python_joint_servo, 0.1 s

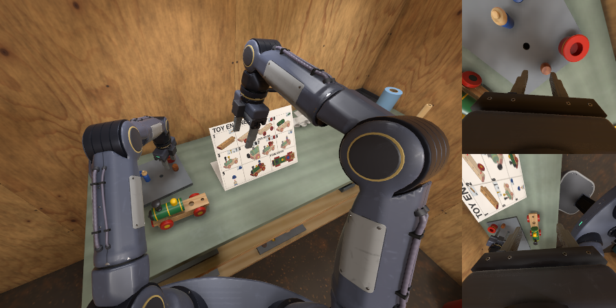R joints -32 40 -1 57 -7 93 92, 496 11 390, -8 15 -99, -87 -49 0, 72. L joints 4 55 -17 62 -9 55 70, 616 340 100, 6 4 -100, 98 -19 5, 45. Torso joints 596. Base. Camera 54 8 770, 69 6 -72, 9 -100 0
right.servo_j([-0.550, 0.694, -0.014, 0.989, -0.120, 1.627, 1.612])
right.gripper.move(0.072)
left.servo_j([0.068, 0.957, -0.290, 1.091, -0.154, 0.968, 1.225])
left.gripper.move(0.045)
torso.move(0.596)
base.move(0.000, 0.000, 0.000)

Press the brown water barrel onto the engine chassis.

left.servo_j([0.004, 1.042, -0.344, 1.000, -0.211, 1.004, 1.281])
